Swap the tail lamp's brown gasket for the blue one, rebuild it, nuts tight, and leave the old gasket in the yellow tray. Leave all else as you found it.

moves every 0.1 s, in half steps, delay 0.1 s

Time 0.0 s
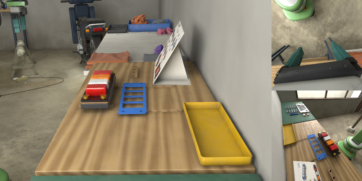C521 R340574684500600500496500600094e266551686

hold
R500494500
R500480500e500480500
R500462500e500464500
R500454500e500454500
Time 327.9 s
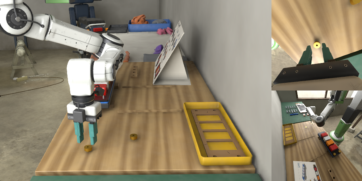C521 R460628469500600500596500471036e473570550

R502530500
R500532500
R500524500
hold
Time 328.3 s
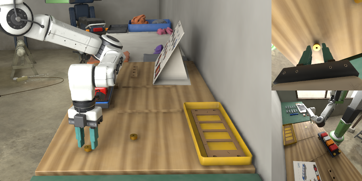C521 R460634469500600500596500471036e472573550

R500504500
hold
R500500500500500502464
hold
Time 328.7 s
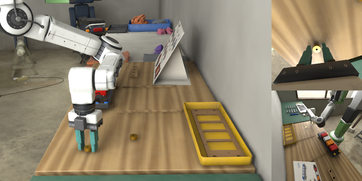C521 R460635469500600500596500471036e471573551

hold
hold
hold
hold
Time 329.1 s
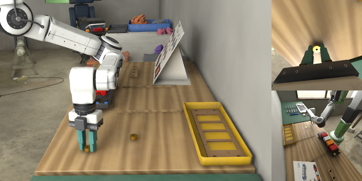C521 R460635469499600500596500471025e471573551

hold
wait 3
R500488500
R500476500
R500464500
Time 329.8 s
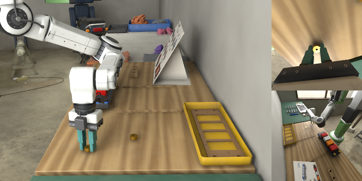C521 R460633469500600500596500471024e472572551

R498462500
R499474498
R500490500
hold
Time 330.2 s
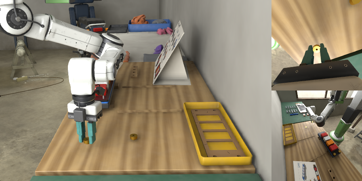C521 R460627468500600500596500471024e473570550

hold
hold
R501470504502458499500
R505440512502414499500e501490506
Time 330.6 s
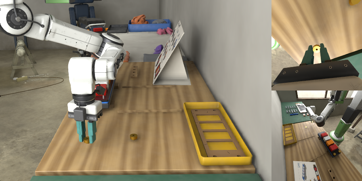C521 R460623469500600500600500491024e473571550

R513418530500396500500e506446528
R523414551500396500500e498426553
R526426572500396502500e473422578
R526446588500394502500e445438594
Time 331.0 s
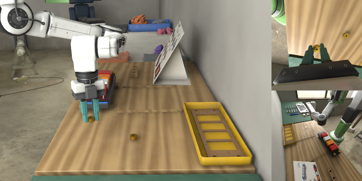C521 R464609479500600500584500555024e471558561

R521470604502394500500e416472601
R515488610502396500500e395498598
R506496612500396500500
R496498612500396500500
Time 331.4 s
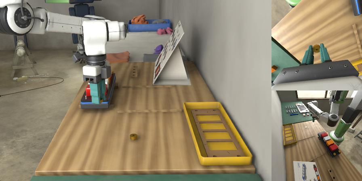C521 R468604502500600500521500598024e450555582

R486498612500396500500e366480573
R476500609502396500500e364468564
R466500607502396500500e355482550
R457500603500396500500e347502530
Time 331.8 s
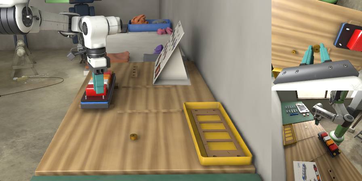C521 R463605525500600500447500585024e420552595

R446500598500396500500e340508516
R441504593500396500500e342512500
R443518577500396502500e360522485
R449534558500396502500
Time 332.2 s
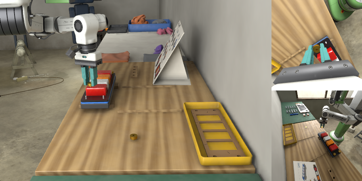C521 R451606544500600500403500524024e387555595

R468546531502398500500
R489548514502404500500
R500530502500438500500
hold
